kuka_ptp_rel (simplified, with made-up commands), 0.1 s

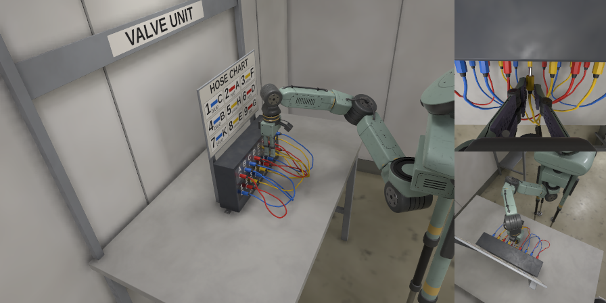R joints 55 115 -73 87 114 -104 40, 732 -50 181, 5 -1 -100, 0 -100 1, 13. Torso joints 589. Base. Camera 267 990 934, 46 -70 -54, -87 -48 -11

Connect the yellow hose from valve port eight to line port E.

PTP_REL {A1 -0.10, A2 -0.31, A3 -0.22, A4 0.06, A5 -0.31, A6 0.19, A7 -0.01}
GRIP(0.3)
